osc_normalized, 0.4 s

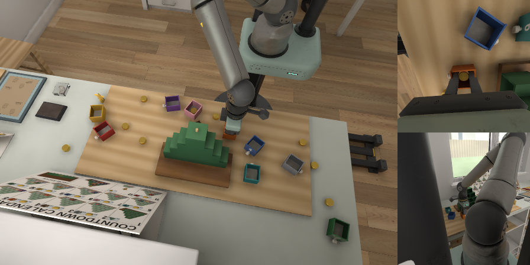R 428 -96 36, 0 0 -100, 100 0 0, 24. Base. Camera 858 -149 819, -45 -7 -89, -18 98 2

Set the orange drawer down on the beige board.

[-0.001, 0.005, 0.163, 0.000, 0.000, 0.000, 0.55, 0.000, 0.000, 0.000]
